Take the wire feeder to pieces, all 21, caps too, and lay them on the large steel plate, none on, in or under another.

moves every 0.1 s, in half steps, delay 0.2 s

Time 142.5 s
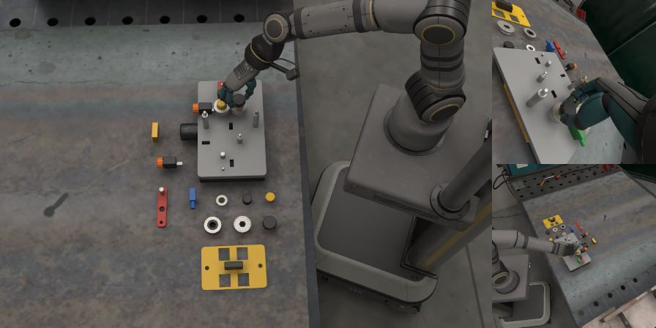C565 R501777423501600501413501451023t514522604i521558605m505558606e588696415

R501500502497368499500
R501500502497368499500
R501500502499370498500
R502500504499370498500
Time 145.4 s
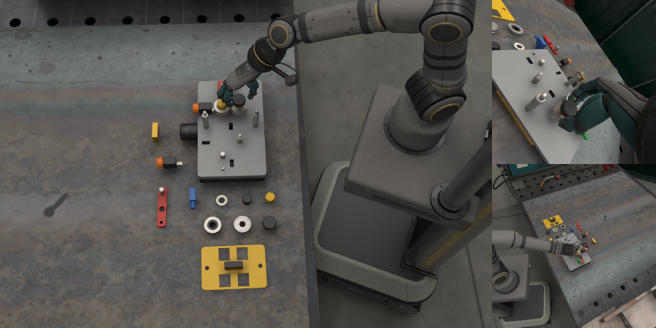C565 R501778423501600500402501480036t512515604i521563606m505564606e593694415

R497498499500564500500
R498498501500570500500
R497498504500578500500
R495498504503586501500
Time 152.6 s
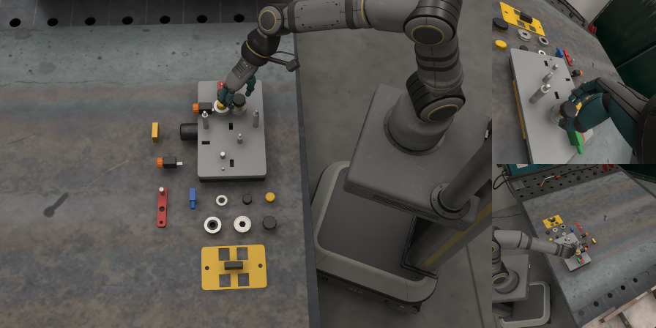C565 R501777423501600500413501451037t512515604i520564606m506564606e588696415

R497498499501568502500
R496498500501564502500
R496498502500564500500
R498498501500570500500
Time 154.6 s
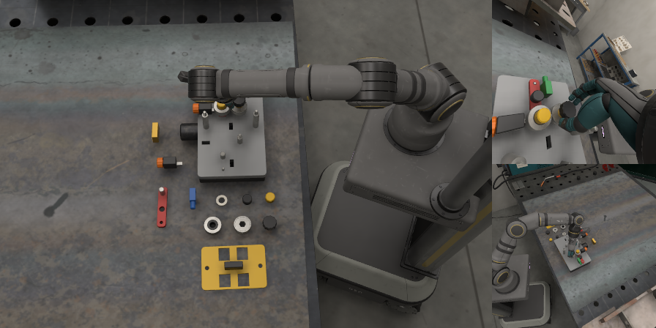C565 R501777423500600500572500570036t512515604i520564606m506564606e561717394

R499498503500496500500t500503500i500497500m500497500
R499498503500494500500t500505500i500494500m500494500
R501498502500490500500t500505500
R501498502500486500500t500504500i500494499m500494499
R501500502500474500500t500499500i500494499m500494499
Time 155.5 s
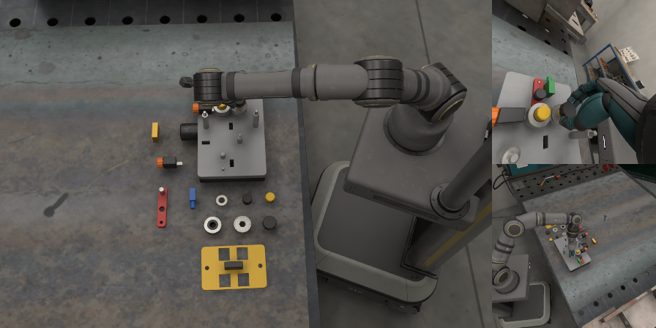C565 R501777423500600500559500581027t513517605i520556605m506557606e564714393

R501500502500368500500t501522493i499491497
R501498502500368500500t500522493i499490497m500489496
R501498502500370500500
R501500502500370500500
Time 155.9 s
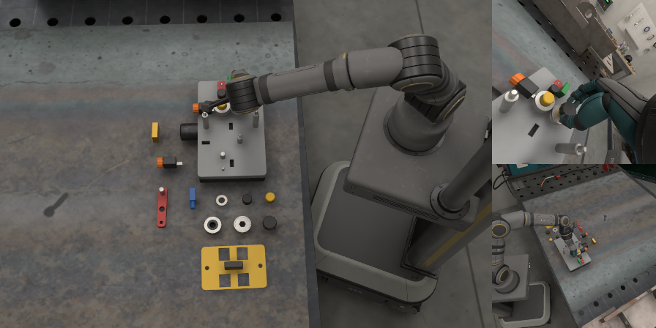C565 R500777423500600500491500600024t514520604i520556605m505557605e579702396

R503500501498374501500
R503500501498392501500
R504500503500414500500
R502500504500430500500
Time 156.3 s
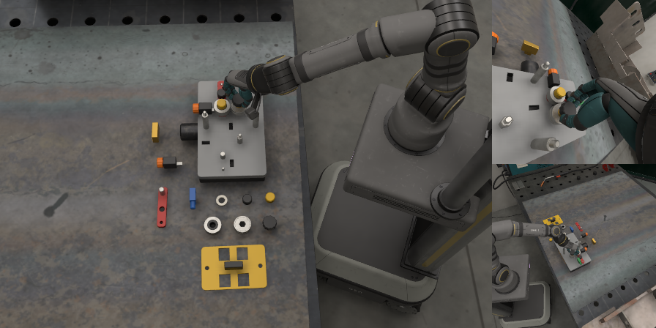C565 R501777423501600500421501562023t514521604i520556605m506557605e593695410

R502500504500436500500
R502500504500436500500
R502500504500434500500t499520494i498489497
R502500504498434501500
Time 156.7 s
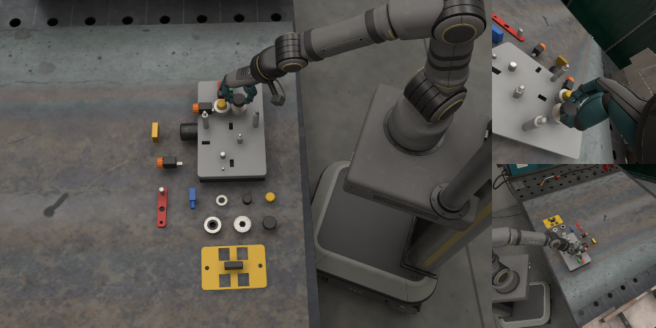C565 R501777423501600500401501517023t514521604i520557605m506557605e596694414

R502500504498430501500
R502500504498412501500
R500500504498390501500
R500500504498374501500e403534502
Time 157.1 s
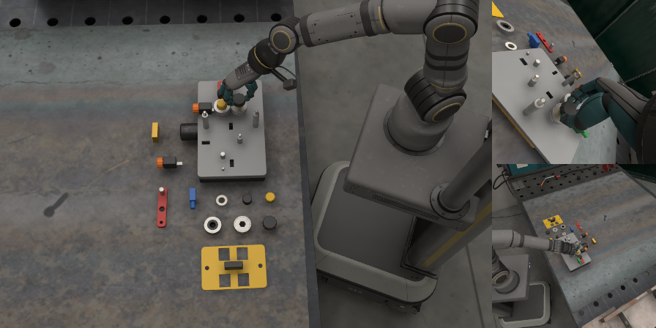C565 R501777423500600501403501476023t514521604i520557605m506557605e593695415

R500500504498370501500
R499500503498368501500
R500500504499368498500
R500500504499368498500t498520494i499489497
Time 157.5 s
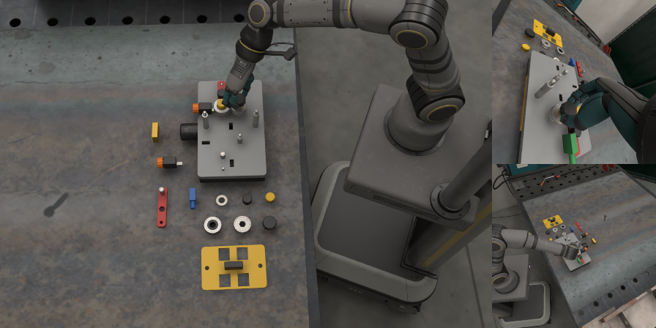C565 R501777423500600501444500417023t514521604i519557605m506557605e578700415

R500500504499370498500
R500500504499370498500
R499500503499374498500
R499500503500410500500
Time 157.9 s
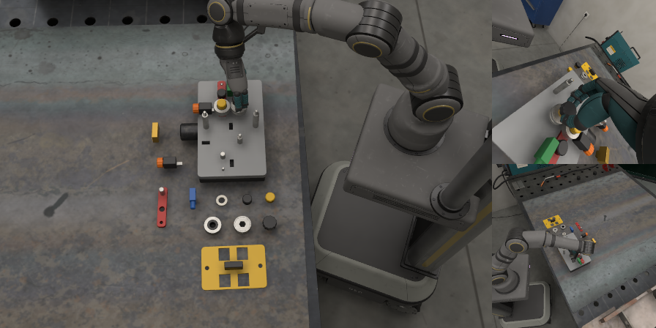C565 R501777423500600500523501403023t513521604i520557605m506557605e562711419

hold
R499500503500486500500
hold
hold
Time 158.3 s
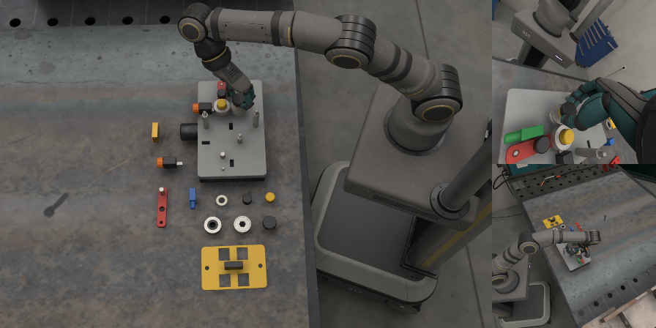C565 R501777423500600500574500432023t512521604i520556605m506557605e554720419

R499500503500504500500t500517496i499492498m499490497
R499500503500510500500t500506499i500497499m500496499
R499498503500528500500t500499500i500501500m500501500
R498500501500550500500
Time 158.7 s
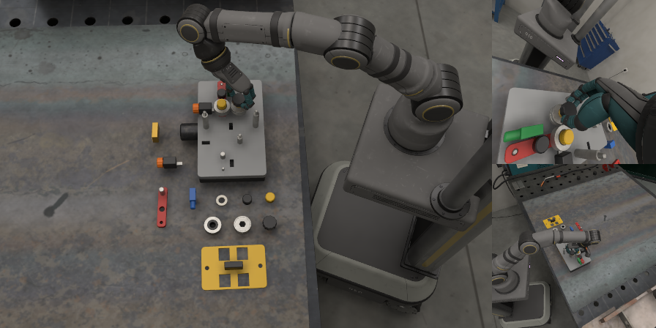C565 R501777423500600500574500433024t512520604i520556605m506557605e554720419

R499500503500582500500t500498500i500502500m500501500
R501500502500610500500t500498500i500502500m500502500e554442496
R501498502498626501500t501495500i499505500m500505500
R501498502498630501500t501496500i499505500m500505499
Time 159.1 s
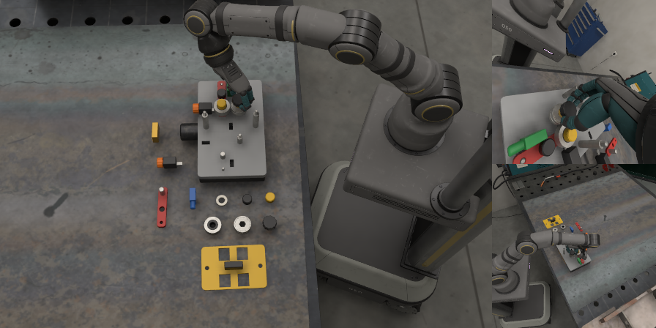C565 R501777423500600500552500415027t511519604i520559605m506560606e557716420

R501496502500630500500i500503500m500503499
R501498502500630500500t501499500
R500498500500630500500m500499500
R501498502501628502500
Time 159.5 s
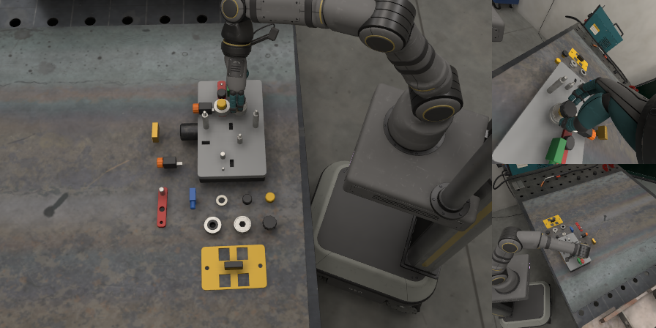C565 R501777423500600500474500403036t512515604i520564605m506564605e571704418

R501498502501616502500
R501500502502604499500
R501500502502592499500
R498498501501580502500
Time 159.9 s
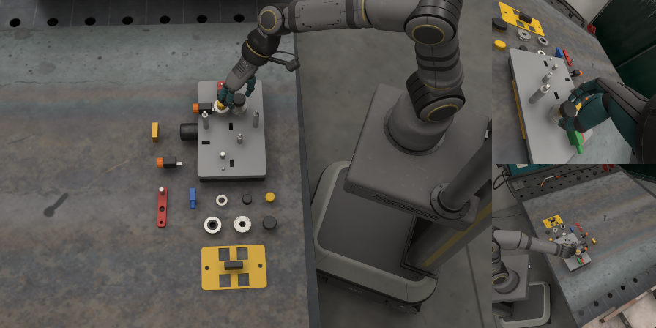C565 R501777423500600500413500451036t513515604i520563605m506564605e588696415

R498496501501570502500
R497498499501566502500
R497500499500566500500
R496498502501574502500
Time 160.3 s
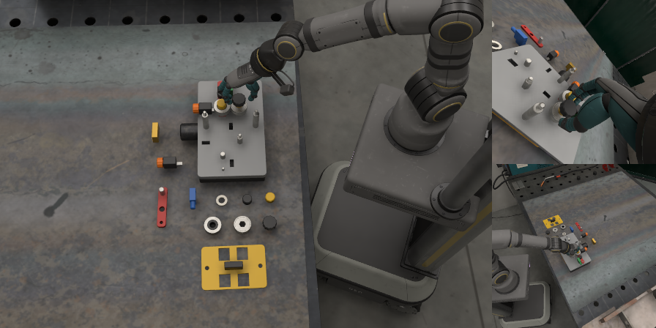C565 R501777423501600500400501503036t513515604i520563605m506564605e596694415

R497498504501582502500
R495496504503590501500
R497498504503606501500e453516447
R496498502503608501500
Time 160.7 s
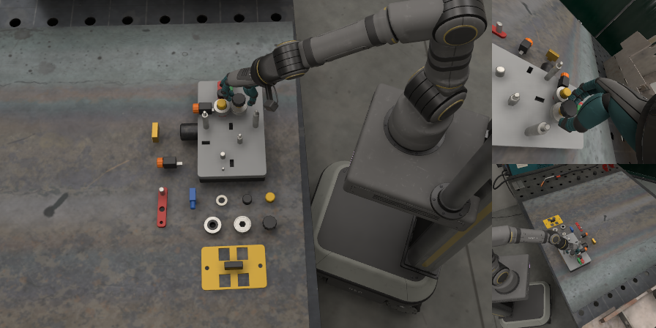C565 R501777423501600499411501546036t513515604i520563605m506564605e595694413

R500500500503578501500
R501500502500538500500
hold
hold
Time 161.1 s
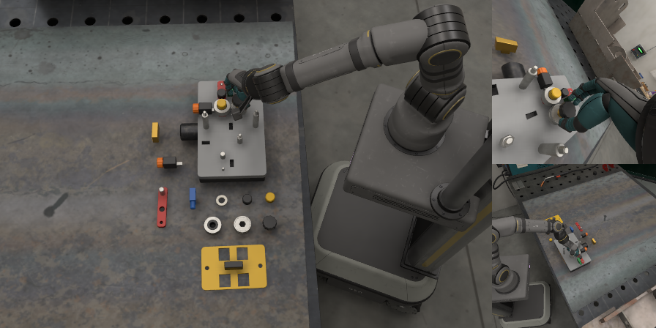C565 R501777423500600500453500588036t513515604i520563605m506564605e587697404

hold
R500500500500496500500t500503500i500496500m500497500
R501500502500494500500t500505500i500495500m500495500
R501498502500490500500i500495500
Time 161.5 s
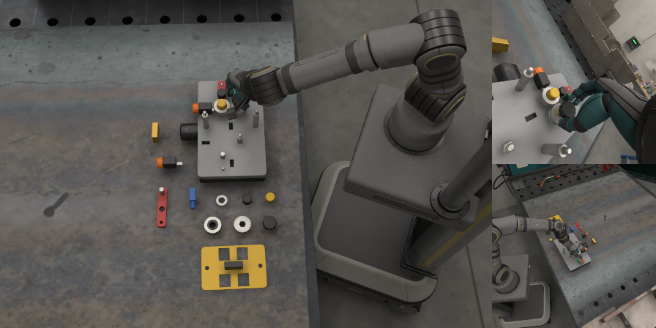C565 R501777423500600500457500590036t513515604i520563605m506563605e586698403

R499498503500486500500t500504500i500495500m500495500
R499500503500472500500t500504500i500495500m500495500
R499500503500456500500t500499500i500499500m500495500
R501500502500426500500t500504499i499497499m500499499
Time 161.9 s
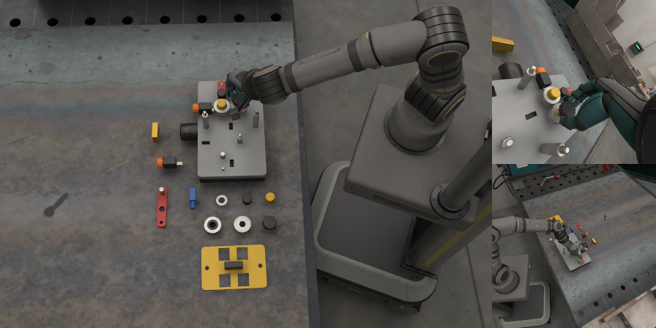C565 R501777423500600500451500587027t513518605i520558606m506558605e587697404

R500500500499402498500t500512497i499494498m499496498
R502500499497400499500t501520495i499490497m499493497
R500498500498416501500t501520494i499488497m500491497
R501498502499430503500t501520494
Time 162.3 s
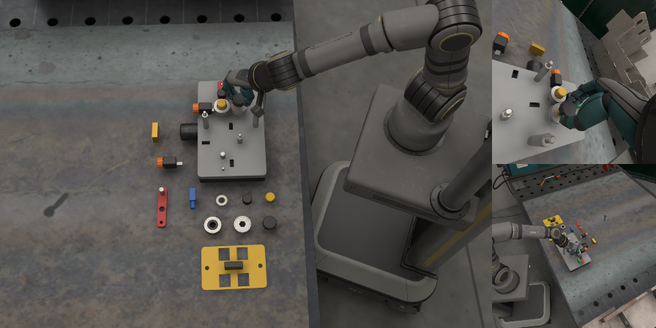C565 R501777423501600500416501554025t513520604i520558605m505557605e593695410

R501500502500436500500t501519494m500490496
R501500502500436500500
R501500502500434500500
R501498502500432500500
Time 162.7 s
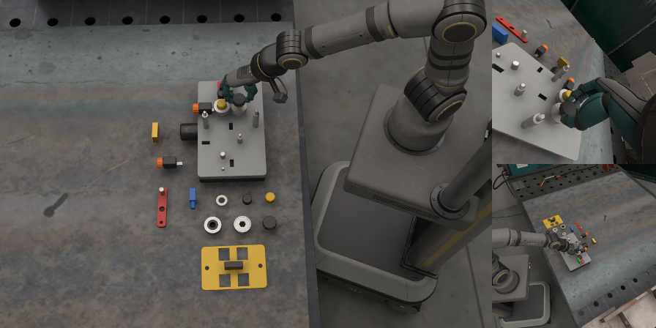C565 R501777423501600500401501512023t513521604i521558605m505557605e596694415

R500498500500428500500
R500498500500412500500
R500500500498390501500
R500498500498374501500
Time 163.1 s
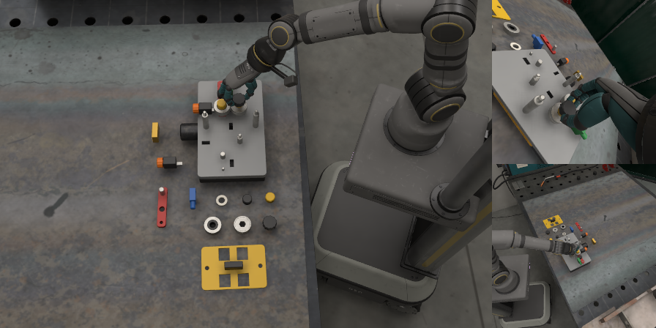C565 R501777423500600501405501470023t513521604i521558606m505557605e593695415

R500498500498368501500e395544508
R503498501499368498500
R503500501499368498500
R503500501499368498500
